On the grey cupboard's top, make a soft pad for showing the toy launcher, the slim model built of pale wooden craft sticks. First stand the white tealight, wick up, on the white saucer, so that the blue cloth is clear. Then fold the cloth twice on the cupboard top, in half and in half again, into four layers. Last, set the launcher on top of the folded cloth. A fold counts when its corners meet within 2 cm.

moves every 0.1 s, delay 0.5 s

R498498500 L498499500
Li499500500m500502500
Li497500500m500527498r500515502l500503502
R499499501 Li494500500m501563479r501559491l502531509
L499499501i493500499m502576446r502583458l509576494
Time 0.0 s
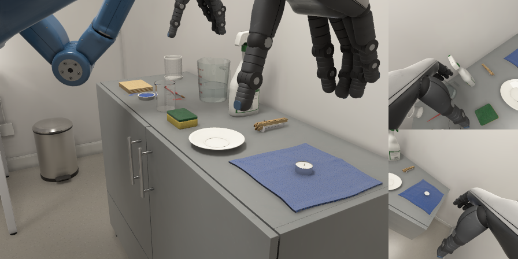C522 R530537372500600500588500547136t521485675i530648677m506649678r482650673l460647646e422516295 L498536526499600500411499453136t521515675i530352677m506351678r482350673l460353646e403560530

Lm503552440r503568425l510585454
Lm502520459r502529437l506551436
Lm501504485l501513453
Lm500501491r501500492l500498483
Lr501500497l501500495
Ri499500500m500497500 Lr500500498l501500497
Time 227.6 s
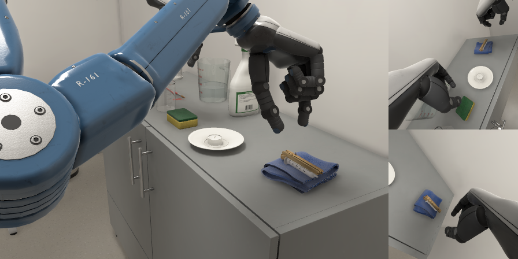C522 R539560411519593468588498547022t521536677i522597678m509562605r486557594l470555584e451536322 L487553502500600500400500506018t521461677i522407678m509438606r486443594l470445584e400501602

hold
hold
hold
hold
hold
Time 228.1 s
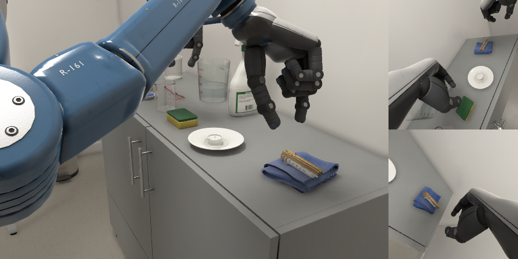C522 R538558408518593467589499546022t521536677i522597678m509562605r486557594l470555584e450535320 L487553502500600500400500506018t521461677i522407678m509438606r486443594l470445584e400501602

hold
hold
hold
hold
hold
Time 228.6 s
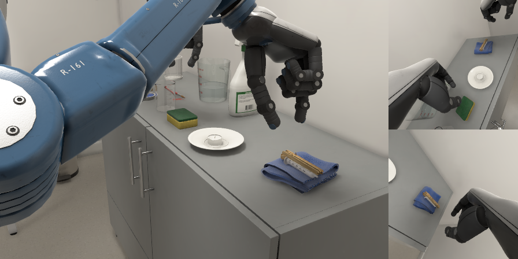C522 R538558408518593467589499546022t521536677i522597678m509562605r486557594l470555584e450535320 L487553502500600500400500506018t521461677i522407678m509438606r486443594l470445584e400501602

hold
hold
hold
hold
hold
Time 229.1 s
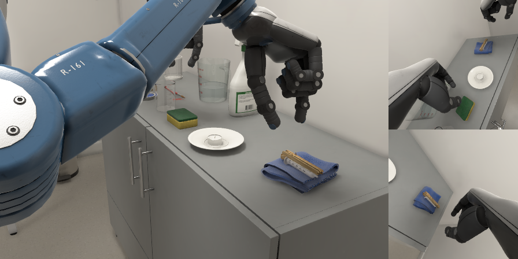C522 R538558408518593467589499546022t521536677i522597678m509562605r486557594l470555584e450535320 L487553502500600500400500506018t521461677i522407678m509438606r486443594l470445584e400501602

done
